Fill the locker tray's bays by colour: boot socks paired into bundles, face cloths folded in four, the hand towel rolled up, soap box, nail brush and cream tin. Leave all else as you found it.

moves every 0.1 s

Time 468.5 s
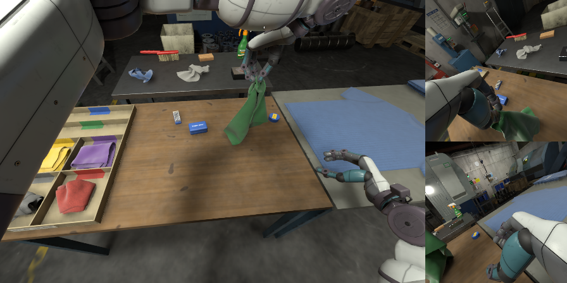C551 R600622326442554561570495571054t521521653i530595654m505595654e587642171 L540573382501600500589499455000t517451652i531435654m506430655e460507326 E494550

R497503496500504503500e497495490 L519527484500498500500
R498502496e501494490 L519527482500498500500
R498503496500502501500e503494490 L519527481500498500500
R498503497500502502500e503494490 L520527480500498500500e515524503
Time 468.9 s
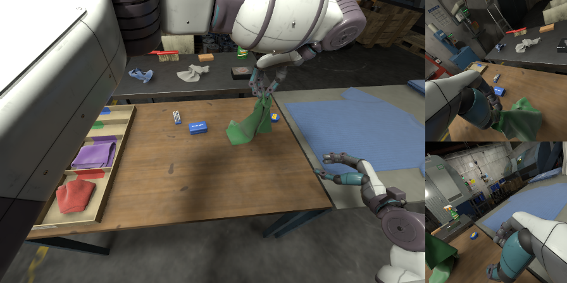C550 R598624324443552564573497568054t521521653i530595654m505595654e586640167 L547584376500600500590499457000t517451652i531435654m506430655e466513327 E494550

R498502497500502502500e504494491 L520526481500498500500e513532504
R498501498500502502500e504494492 L519525482500498500500e514530502
R498502498500502501500e504495492 L519524483500498500500e516522500
R499501498500502501500e504495493 L517520484500498500500e516515498
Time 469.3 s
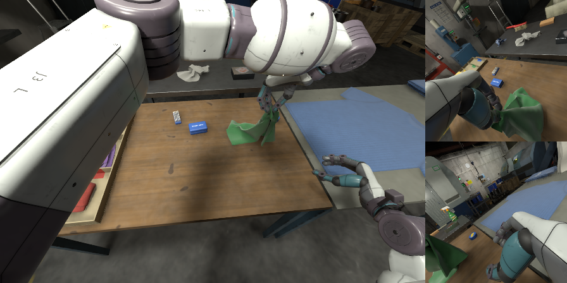C551 R598624323444551565575499566054t521521653i530595654m505595654e587638164 L555595368501600500591499459000t517451652i531435654m506430655e472524328 E494550

R499500498e506495494 L515516486500498500500e514511498
R499499499500501501500e506495496 L510510492
hold
L500501500
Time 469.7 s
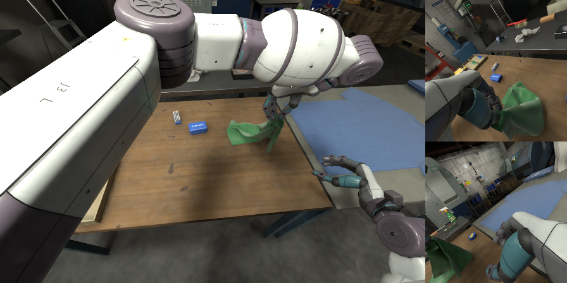C550 R597624323444550566577500564054t521521653i530595654m505595654e589636162 L559599364500600500592500461000t517451652i531435654m506430655e476527327 E494550

hold
hold
hold
hold
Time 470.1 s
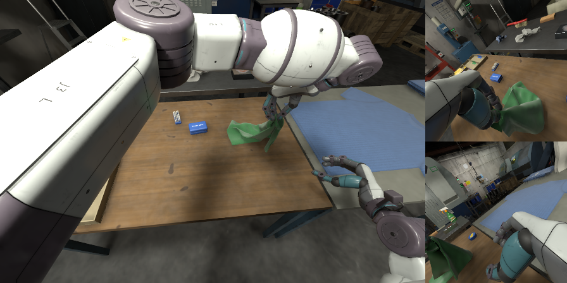C551 R597624323444550566577500564054t521521653i530595654m505595654e589636162 L559599364501600500592499461000t517451652i531435654m506430655e476527327 E494550

hold
hold
hold
hold
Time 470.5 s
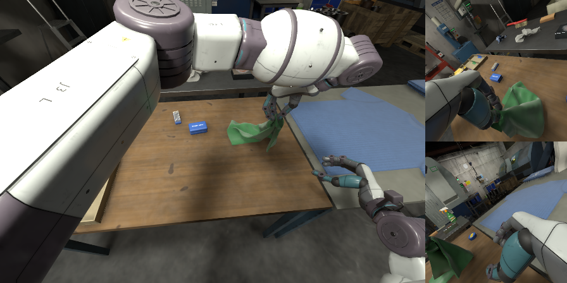C551 R597624323444550566577500564054t521521653i530595654m505595654e589636162 L559599364501600500592499461000t517451652i531435654m506430655e476527327 E494550

hold
hold
hold
hold
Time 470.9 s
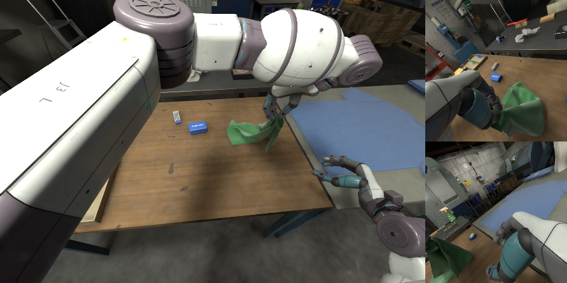C551 R597624323444550566577500564054t521521653i530595654m505595654e589636162 L559599364501600500592499461000t517451652i531435654m506430655e476527327 E494550

hold
hold
hold
hold
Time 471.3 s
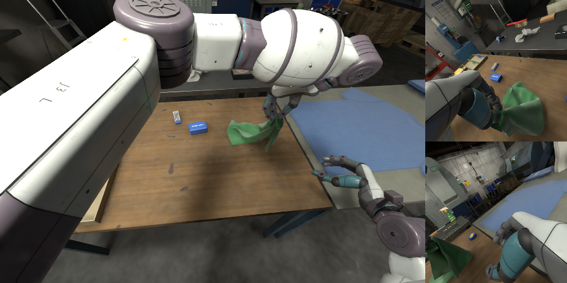C551 R597624323444550566577500564054t521521653i530595654m505595654e589636162 L559599364501600500592499461000t517451652i531435654m506430655e476527327 E494550

hold
hold
hold
hold
hold
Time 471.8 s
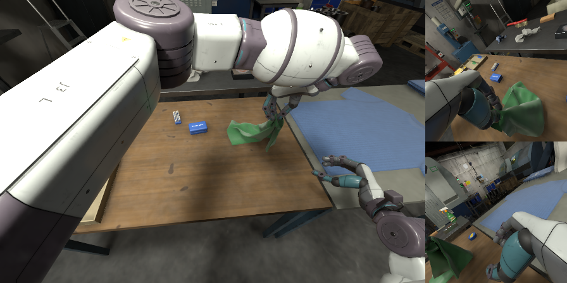C551 R597624323444550566577500564054t521521653i530595654m505595654e589636162 L559599364501600500592499461000t517451652i531435654m506430655e476527327 E494550

hold
hold
hold
R490501502501503500500e488504500
R478503504502507501500t500501500e473510501
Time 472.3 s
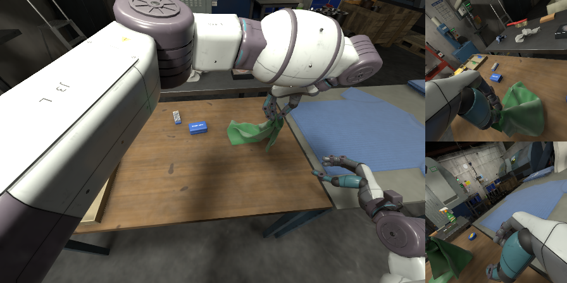C551 R596625323445550567577500563054t521521653i530595654m505595654e588636162 L559599364501600500592499461000t517451652i531435654m506430655e476527327 E494550

R468504506503510501500i500499500e458515503
R476503504502508501500e467511503
R488500503e484505502
Re499500500
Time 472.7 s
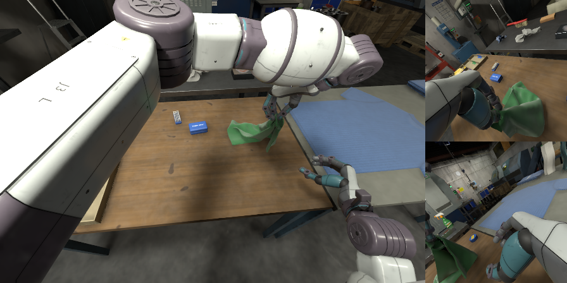C551 R588625325452547574583499555052t521522653i530594654m505595654e576640163 L559599364501600500592499461000t517451652i531435654m506430655e477527327 E494550

hold
hold
hold
hold
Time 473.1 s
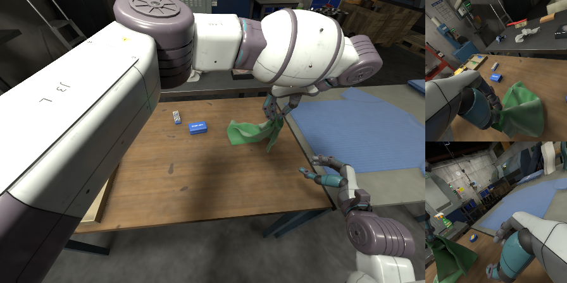C551 R588626325451547573583500555052t521522653i530594654m505595654e576640163 L559599364501600500592499461000t517451652i531435654m506430655e476527327 E494550

hold
hold
hold
hold
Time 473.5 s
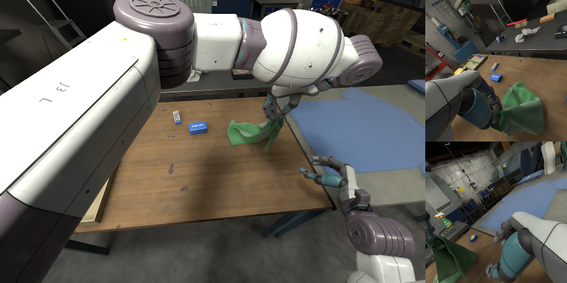C551 R588626325451547573583500555052t521522653i530594654m505595654e576640163 L559599364501600500592499461000t517451652i531435654m506430655e476527327 E494550

hold
hold
hold
hold
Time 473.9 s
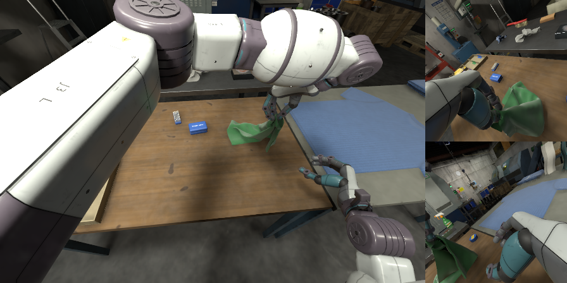C551 R588626325451547573583500555052t521522653i530594654m505595654e576640163 L559599364501600500592499461000t517451652i531435654m506430655e476527327 E494550

hold
hold
hold
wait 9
Re503499499
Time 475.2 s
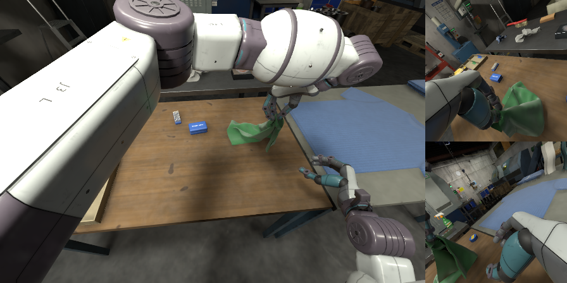C551 R588626325451547573583500555052t521522653i530594654m505595654e576640163 L559599364501600500592499461000t517451652i531435654m506430655e476527327 E494550

Re518493495
Re533486492
Re540482491
Re540481492
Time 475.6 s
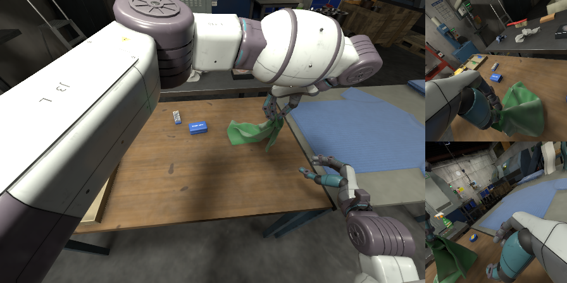C551 R588626325452547573583499555052t521522653i530594654m505595654e587636160 L559599364501600500592499461000t517451652i531435654m506430655e476527327 E494550

Re540480494
Re539480496
Re538479498
Re538478499
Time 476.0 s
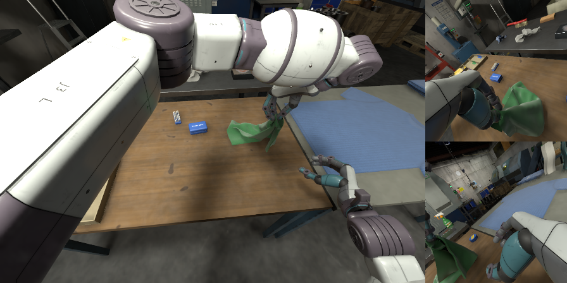C551 R588626325451547573583500555052t521522653i530594654m505595654e602628159 L559599364501600500592499461000t517451652i531435654m506430655e476527327 E494550

Re537477501
Re536477502
Re535477504
Re534476505
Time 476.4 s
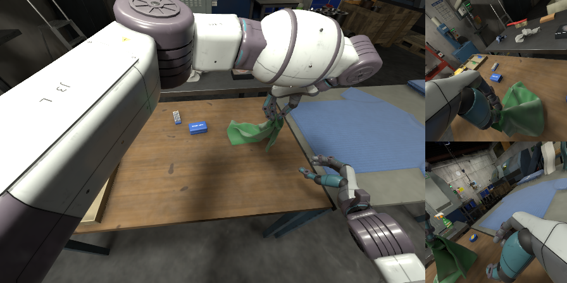C550 R588626325451547573583499555052t521522653i530594654m505595654e617619159 L559599364501600500592499461000t517451652i531435654m506430655e476527327 E494550

Re533477507
R496502504501502500500t500501500i500499500e515493509
R490505509502504501500t501505500i500497500m500498500e490518511
R482508517504507502500t500501500i500499500e462543515
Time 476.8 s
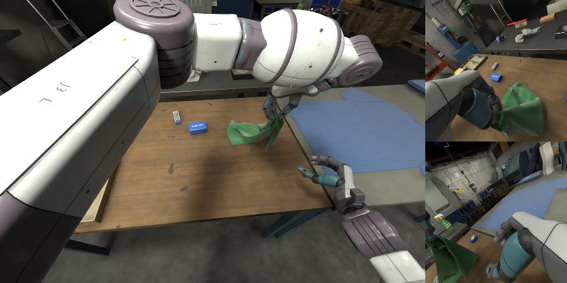C550 R586626327453546575585499553050t521523653i530593654m505595654e622616163 L559599364501600500592500461000t517451652i531435654m506430655e476527327 E494550

R475511523505510503500t500503500i500498500
R471510526505512503500t500498500i500501500
R470508524505512503500
R469507519505512503500e429539522
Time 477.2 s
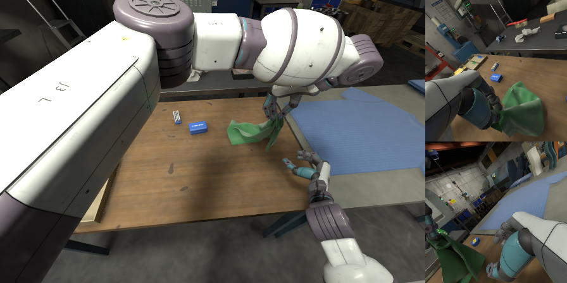C551 R576630337464539585592499540049t521523653i530593654m505593654e595639171 L559599364501600500592499461000t517451652i531435654m506430655e476527327 E494550

R468507515504513502500e443528522
R470506514504514501500e452522523
R474505514504514501500e455520525
R481505515503512501500e470516527 L500500500
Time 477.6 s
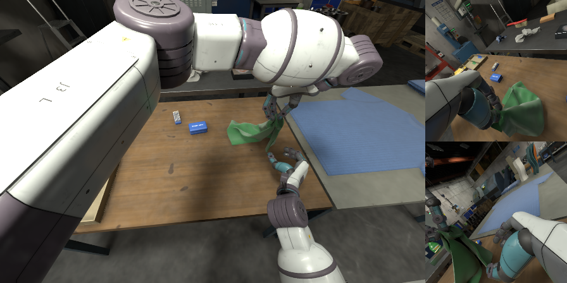C550 R565632343480533592598500521050t521522653i530593654m505593654e573649181 L559599364501600500592500461000t517451652i531435654m506430655e476527327 E494550

R488504516502510501500e488511529
R494504518501508501500e504507530
R497505518500506500500e512506531
R497506518500504500500e515506531
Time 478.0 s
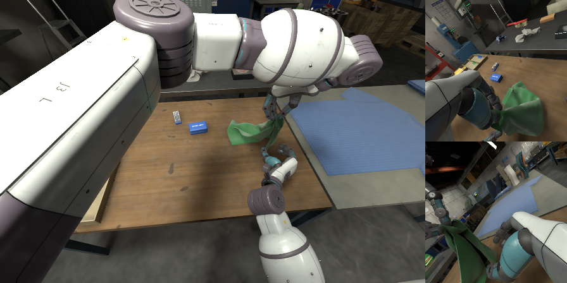C550 R562634350491531595600500509050t521522653i530593654m505593654e572653193 L559599364501600500592500461000t517451652i531435654m506430655e476527327 E494550

R497505519500504500500e516505532
R497504517500504500500e513503530
R497503513499503500500e510501523
R498503507e506501513
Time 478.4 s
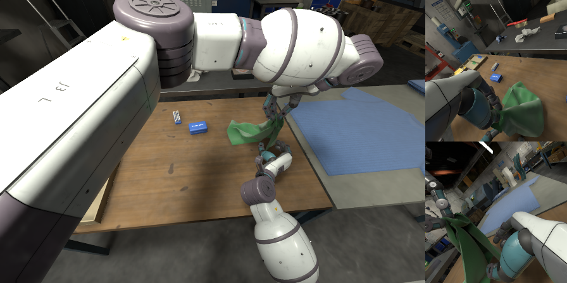C551 R561636357496531595600500504050t521522653i530593654m505593654e577654204 L559599364501600500592499461000t517451652i531435654m506430655e476527327 E494550

Re503500506
R501500500500500500500
hold
hold
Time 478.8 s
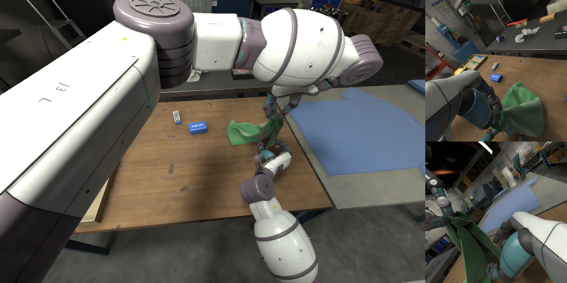C551 R561636357497531595600500504050t521522653i530593654m505593654e578654205 L559599364501600500592499461000t517451652i531435654m506430655e476527327 E494550

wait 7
Rt500501500i500499500m500498500
R500501501t500503500m500499500
Rt501511499i500493499m500497499
R500501502t500502500i500498500m500498500
R500501502t500502500i500496500m500495500
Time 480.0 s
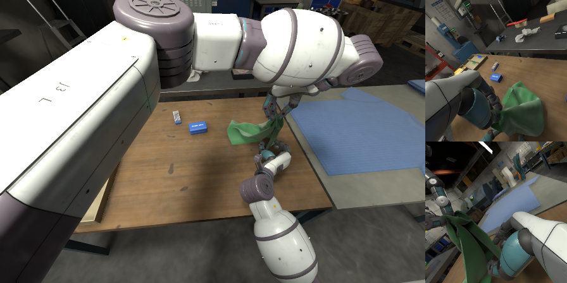C551 R561636358497531595600500504040t522529652i530588654m506590654e578654205 L559599364501600500592499461000t517451652i531435654m506430655e476527327 E494550

R500501503t499501501i500497501m500492501
Rm500496500
Rt500503500i500496500m500496500
Rt500505500i500495500m500497500
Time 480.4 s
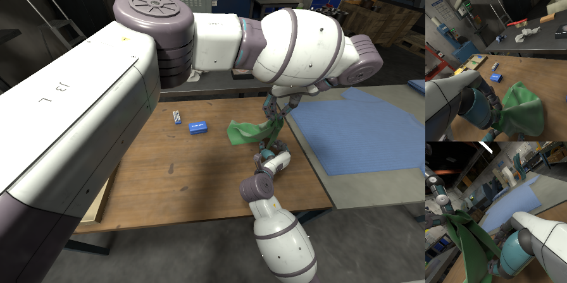C551 R561636359497531595600500504034t521530653i530585655m506584654e577655206 L559599364501600500592499461000t517451652i531435654m506430655e476527327 E494550

Rt500507500i500494500m500495500
Ri500495500m500495500
Rt500504500i500494500m500495500
Rt500504500m500496500
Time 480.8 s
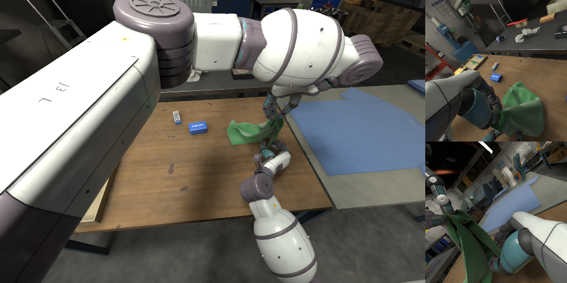C551 R561636359496531595600500504021t521537653i530578655m506578654e577655206 L559599364501600500592499461000t517451652i531435654m506430655e476527327 E494550

Rt500506499i500496499m500498500
Rt501513496i500492497m500496498
Rt500501500i500497500m500497500
Rt500500501i500498501m500496500
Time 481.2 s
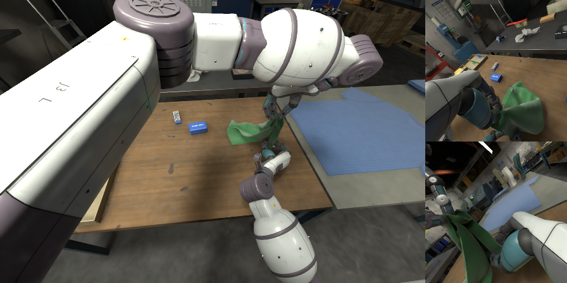C551 R561636359496531595600500504006t522546651i530571653m506574653e577655206 L559599364501600500592499461000t517451652i531435654m506430655e476527327 E494550

Rm500497501
Rt500502501i500496501m500496501
Rt500504500i500495500m500496500
Rt500505500i500494500m500495500
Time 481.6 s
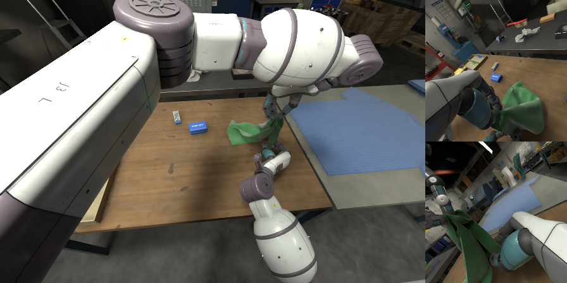C551 R561636359497531595600500504004t522545653i530569655m506569655e577655206 L559599364501600500592499461000t517451652i531435654m506430655e476527327 E494550

Rt500505500i500493499m500494500
Rt500505500i500493499m500495500
Rt500502499m500494499
Rt501514496i499490497m501496498
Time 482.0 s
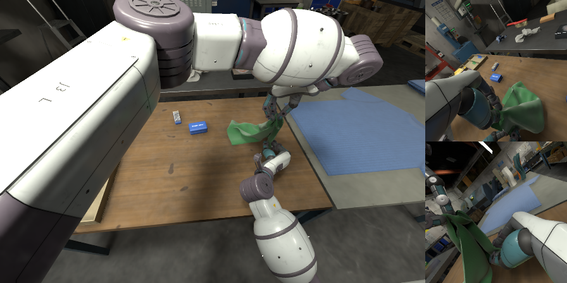C551 R561636359496531595600500504000t522544655i530566656m505564655e577655206 L559599364501600500592499461000t517451652i531435654m506430655e476527327 E494550

Rt502525491i498483493m501493496
Rt503534487i498478491m501491495
Ri499478490
hold
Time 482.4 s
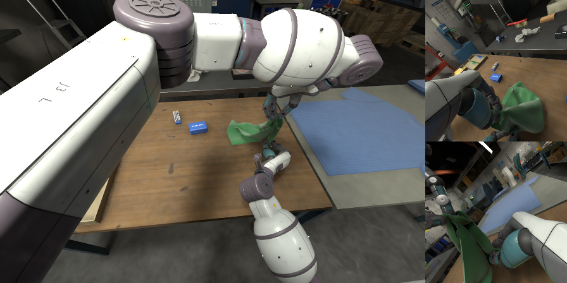C551 R561636359497531595600500504000t522545654i531564656m506563654e577655206 L559599364501600500592499461000t517451652i531435654m506430655e476527327 E494550

Rm501491495
hold
Ri498477490
hold
R500500501
R500499501 L499499500500503500500
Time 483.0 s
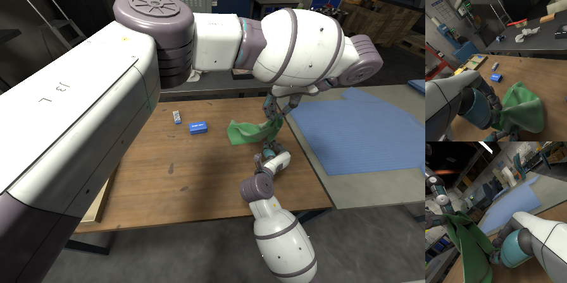C551 R561636359496531595600500504000t522546654i532565656m507563654e577655206 L559599364501600500592499461000t517451652i531435654m506430655e476527327 E494550

R500497501499499499500 L498497501500506500500
R500494502499497498500 L495495501500510500500
R500492503499496497500 L494494501500513500500
R500491504499497497500 L492494501500515499500
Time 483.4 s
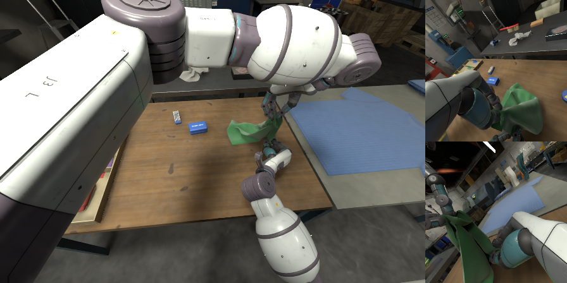C551 R561634359494532595600498507000t522546654i532565656m507563654e580654207 L558598365500600500586500449000t517451652i531435654m506430655e472525328 E494550

R500490504498497497500e511498508 L490493501500515499500e476497504
R500489504498496497500e513498509 L489492501500515500500e474504505
R501488504498496497500e515497508 L489492501500515500500
R502487505498494496500 L489492502500515500500
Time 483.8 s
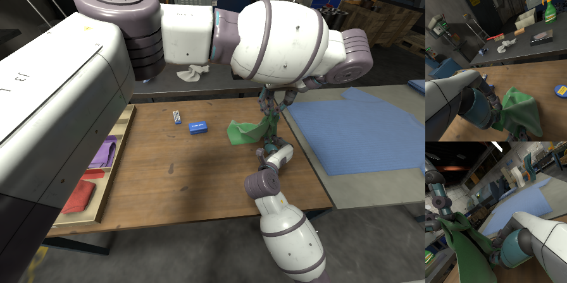C551 R561630361491535593599494512000t522546654i532565656m507563654e584653210 L554595365500600500574500432000t517451652i531435654m506431654e462524329 E494550

R503484507497491493500 L489488503500515500500
R503484507495488491500 L488489504500515500500
R503483508495488491500 L486489504500515500500
R502482508495488492500e542484518 L486491505500515500500
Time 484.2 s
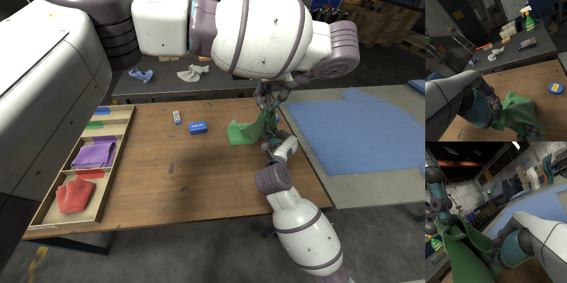C550 R562624364482542589595484526000t522546654i532565656m507563654e597649215 L549590367500600500557500418000t518451652i531434654m505431654e452520330 E494550

R501481508495488492500 L485491504499515499500
R502480508495488491500 L486491504499515499500
R502481507495488491500 L486490503500515500500
R502480505496488492500e541474519 L487491501500514500500
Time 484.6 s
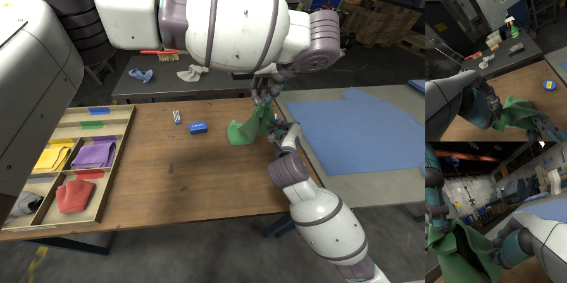C551 R562617367474550582587476543000t522546654i532565656m507562654e613642223 L543587368500600499539499408000t518451652i531434654m505431654e440517329 E494550

R502481503495488492500t503533487 L489491500500513500500
R502481503495488491500 L490492500500511499500e477492496
R502481503495488491500 L490492501500510499500
R502482503495488492500 L490493501500510500500
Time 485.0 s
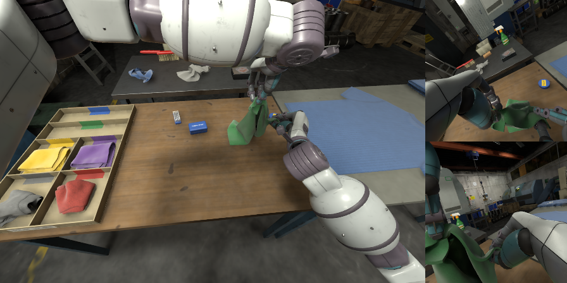C550 R562610368468559574576469558000t523546654i532565656m507562654e629630230 L539583368500600500523500403000t519451652i531434654m505432654e431514327 E494550

R501482503495488492500e537461517 L490493502500510500500
R501483503495488491500e536459517 L492494500500510500500
R501482504495488491500e534458517 L492494500500510500500
R501483503495488492500e531459517 L493495500500511500500
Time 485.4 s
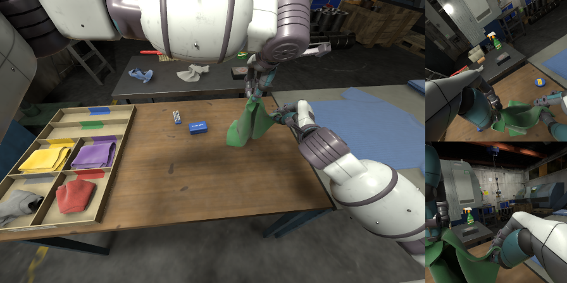C550 R562603369464568564561465571000t523546654i532565656m507562654e643615238 L535581369500600500509500400000t519451652i531434654m505432654e424513326 E494550

R500482503495488492500e529457516 L492493501500510499500
R500484502495488492500e527457515 L493494501499510499500
R500482503496488491500e525455515 L493492501500510500500
R501483502495488492500 L495494500500510500500
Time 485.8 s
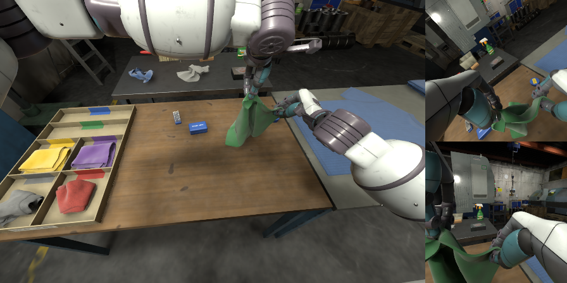C550 R562597369463576553544464582000t523546654i532565656m507562654e654599244 L532579369500600500495500400000t519451652i531434654m506432654e417513324 E494550

R501479502495488492500 L496491500500509500500
R500480501495488492500 L495492499499507500500
R500481500495488491500 L495492498500505499500
R500482499495488491500 L495492497500504499500
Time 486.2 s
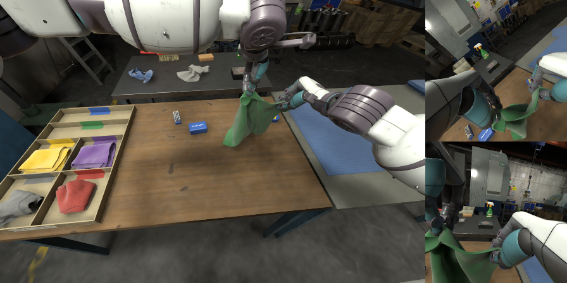C551 R562590369465584542526466590000t523546654i532565656m507562654e661582249 L530575369500600500485500401000t519451652i531433654m506432654e412512323 E494550

R500481499495488492500 L496492495500505500500
R500482498495488492500 L497492494500505500500
R500482497495488492500 L497492494500505500500
R499482497495488492500 L497491494500504500500
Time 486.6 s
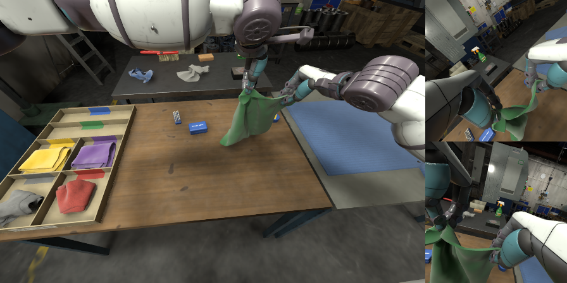C550 R562583368470590530506470595000t523546654i532565656m507561654e664571253 L529572366500600500478500402000t520451652i531433654m506432654e408511322 E494550

R498481497495488492500 L497490494500505500500
R498481496495488491500 L497490493500505500500
R498481496495489491500 L497490492499505500500
R498480496495489492500 L498489492499504500500
